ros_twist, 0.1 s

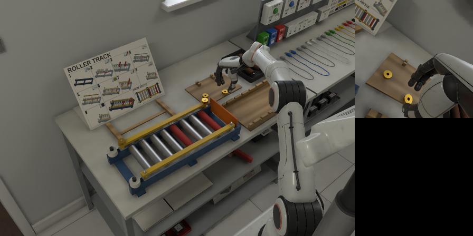R 775 -386 78, 4 0 -100, 100 -2 4, 44, tips 22 32 177, 33 97 178, 9 97 178, -14 57 93, -31 55 84. Base. Camera -126 562 1106, 58 -42 -70, -59 -81 0

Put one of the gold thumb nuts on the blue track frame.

twist: {linear: {x: 0.024, y: -0.053, z: -0.039}, angular: {x: -0.01, y: -0.06, z: 0.07}}
gripper: {position: 0.040}
thumb: {thumb_x: 0.000, thumb_y: 0.002, thumb_z: -0.010}
index: {index_x: 0.000, index_y: -0.043, index_z: -0.010}
middle: {middle_x: 0.000, middle_y: -0.033, middle_z: -0.010}
ring: {ring_x: 0.000, ring_y: 0.000, ring_z: 0.000}
little: {little_x: 0.000, little_y: 0.000, little_z: 0.000}
cmd_vel: {linear: {x: 0.000, y: 0.000}, angular: {z: 0.00}}
